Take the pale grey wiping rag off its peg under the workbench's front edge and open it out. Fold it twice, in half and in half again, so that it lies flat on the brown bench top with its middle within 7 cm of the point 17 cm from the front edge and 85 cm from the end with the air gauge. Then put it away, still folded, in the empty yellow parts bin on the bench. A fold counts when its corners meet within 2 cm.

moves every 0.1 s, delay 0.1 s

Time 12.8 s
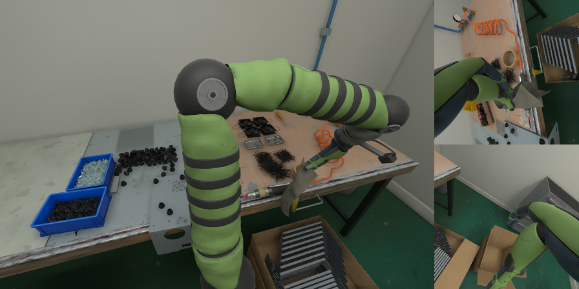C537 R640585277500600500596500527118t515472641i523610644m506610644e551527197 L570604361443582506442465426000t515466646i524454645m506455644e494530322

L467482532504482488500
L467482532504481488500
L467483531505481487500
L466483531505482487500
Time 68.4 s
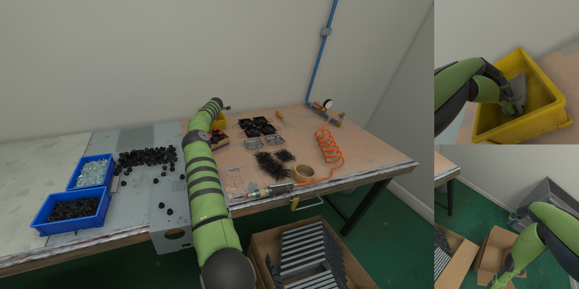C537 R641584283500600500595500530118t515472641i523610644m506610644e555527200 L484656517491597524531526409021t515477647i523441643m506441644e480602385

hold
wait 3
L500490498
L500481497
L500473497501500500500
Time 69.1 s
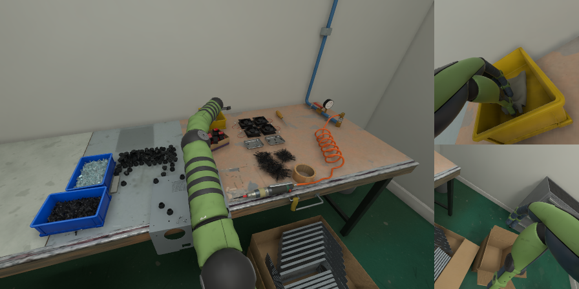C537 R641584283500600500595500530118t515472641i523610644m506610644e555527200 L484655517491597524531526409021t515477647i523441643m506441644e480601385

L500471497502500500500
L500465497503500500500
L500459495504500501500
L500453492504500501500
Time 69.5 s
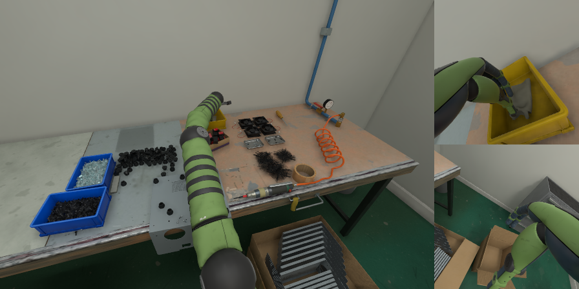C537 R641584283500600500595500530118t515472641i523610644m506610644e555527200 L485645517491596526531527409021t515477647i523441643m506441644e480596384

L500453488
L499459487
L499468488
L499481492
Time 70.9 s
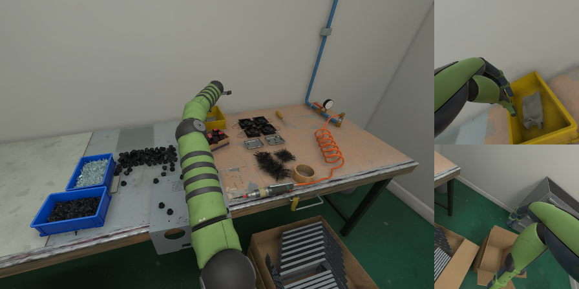C537 R641584283500600500595500530118t515472641i523610644m506610644e555527200 L483631516490595531531532411021t515477647i523441643m506441644e478589381

L491536520
L493529514
L496524509
L498521505
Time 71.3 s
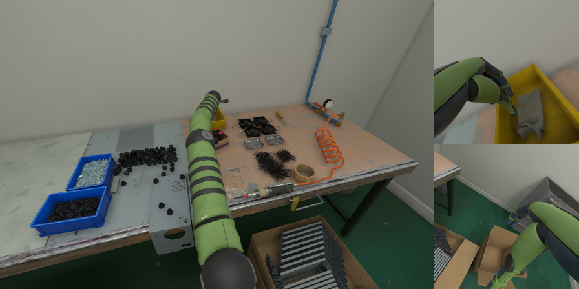C537 R641584283500600500595500530118t515472641i523610644m506610644e555527200 L480645524489594532530534411021t515477647i523441643m506441644e484603387

L498520502
L498519501
L498518500500500500500
L499511497498500499500
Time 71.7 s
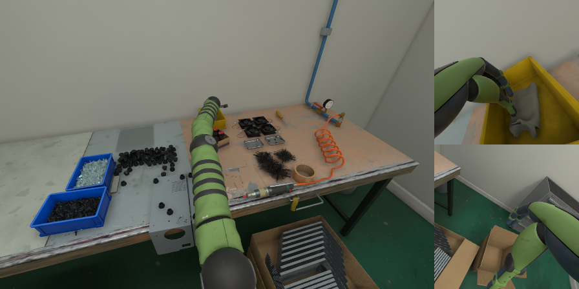C537 R641584283500600500595500530118t515472641i523610644m506610644e555527200 L479653526489594533530535411021t515477647i523441643m506441644e486609388

L500505494497500499500
L500500492497500499500
L501500491497500499500
L501500491496500499500
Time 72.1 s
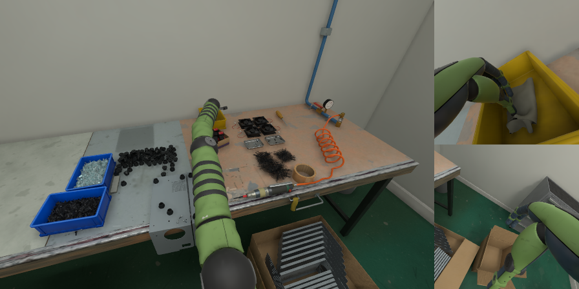C537 R641584283500600500595500530118t515472641i523610644m506610644e555527200 L479656525490595530531532410020t515476647i523441643m506441644e486610388

L501498491496500498500
L501486493498500499500t499503500
L501471494500500500500
L503454491
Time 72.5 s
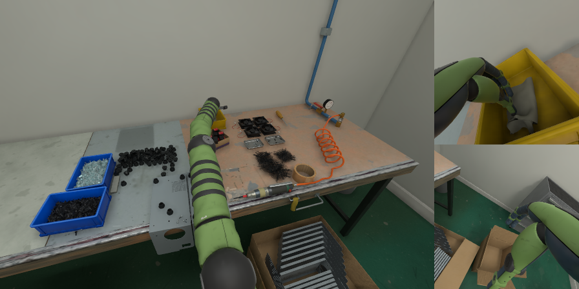C537 R641584283500600500595500530118t515472641i523610644m506610644e555527200 L480655522491596526531528409021t515476647i523441643m506441644e484608388

L505445486502500500500t500499500
L507443480502500500500
L509447477
L509457478501500500500e490461483
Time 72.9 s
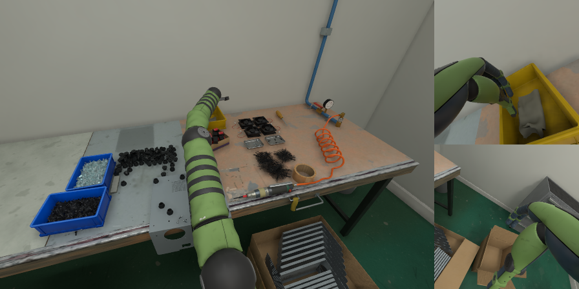C537 R641584283500600500595500530118t515472641i523610644m506610644e555527200 L482638518491595528531530410021t515477647i523441643m506441644e480595384

L507467482
L504480489
L501490495500500500500
hold
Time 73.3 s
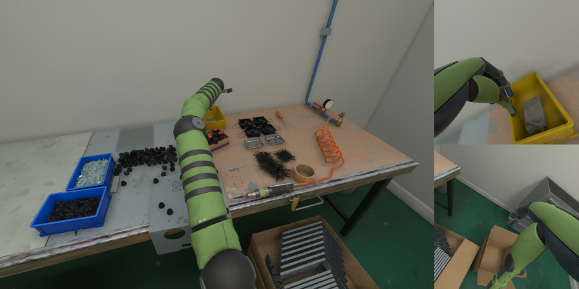C537 R641584283500600500595500530118t515472641i523610644m506610644e555527200 L484625512490595529531531410021t515477647i523441643m506441644e477583378

hold
hold
L500499498
hold
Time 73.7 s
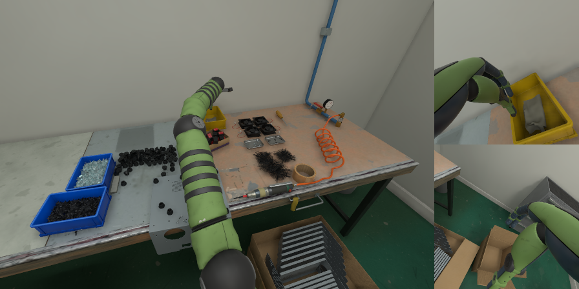C537 R641584283500600500595500530118t515472641i523610644m506610644e555527200 L485625512490595529531531410021t515477647i523441643m506441644e477583378

hold
hold
hold
hold
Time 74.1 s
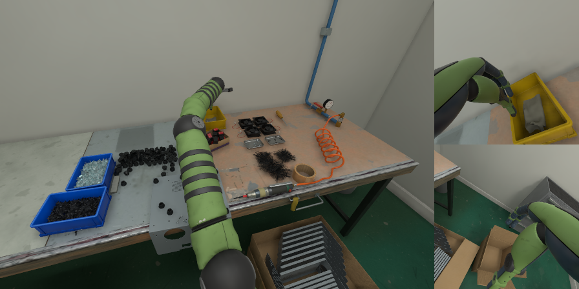C537 R641584283500600500595500530118t515472641i523610644m506610644e555527200 L485625512490595529531531410021t515477647i523441643m506441644e477583378

done
